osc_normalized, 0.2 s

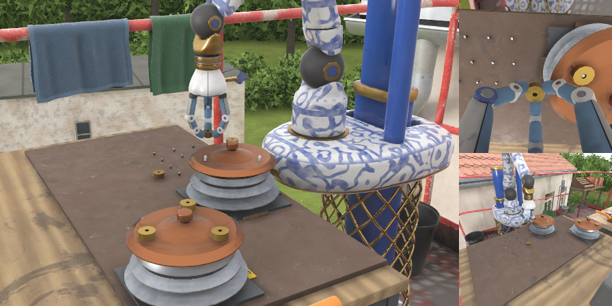R 381 -8 937, 0 0 -100, 46 89 0, 21, tips 0 -19 146, 16 9 146, -15 9 146. Base. Camera 955 1092 1361, -46 -81 -36, -87 50 0

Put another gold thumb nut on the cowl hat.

[-0.036, 0.205, 0.136, 0.001, 0.004, 0.636, 0.91, 0.000, 0.000, 0.000, 0.000, 0.000, 0.000, 0.000, 0.000, 0.000, 0.000, 0.000, 0.000]
